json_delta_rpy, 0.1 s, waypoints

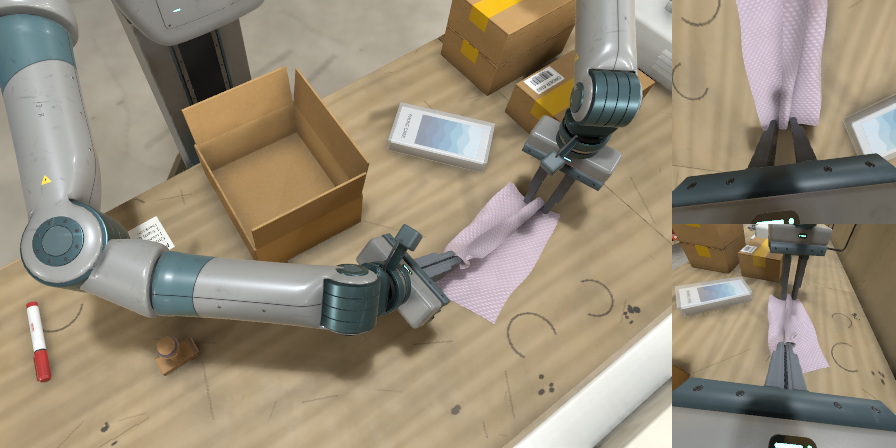R 701 81 63, -3 79 -61, 100 3 0, 2. L 693 307 26, 0 0 -100, -95 -31 0, 24. Camera 885 -258 809, -40 27 -88, 57 82 -1

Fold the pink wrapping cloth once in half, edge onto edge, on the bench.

{"right": {"position": {"x": -0.1, "y": -0.1, "z": 0.2}, "rotation": {"roll": -0.2, "pitch": 0.0, "yaw": 0.1}, "grip": 0.00}, "left": {"position": {"x": 5.8, "y": 2.3, "z": 13.9}, "rotation": {"roll": 0.1, "pitch": -0.1, "yaw": -0.5}}}
